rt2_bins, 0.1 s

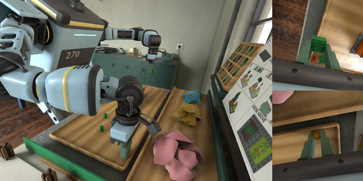R 594 -348 26, 0 0 -100, 1 -100 0, 14. L 482 287 131, 0 0 -100, 4 -100 0, 31. Base. Camera 721 -639 373, -32 86 -39, 93 37 7

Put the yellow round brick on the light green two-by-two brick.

0 128 128 132 128 128 128 255 128 128 128 128 128 128 254 128 128 128
